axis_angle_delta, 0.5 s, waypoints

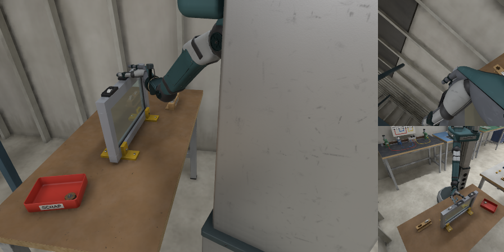R 280 695 1019, -29 95 7, 96 29 0, 62, tips 15 -5 124, 15 99 126, 7 44 74. Base. Camera -425 4 1343, 74 42 -53, 49 -87 -2

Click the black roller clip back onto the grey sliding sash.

position: 0.0 0.0 -2.1; rotation: -0.98 -0.19 -0.02 4.5; thumb: 0.0 0.0 0.0; index: 0.0 0.0 0.0; middle: 0.0 0.0 0.0
base: 0.0 0.0 0.0
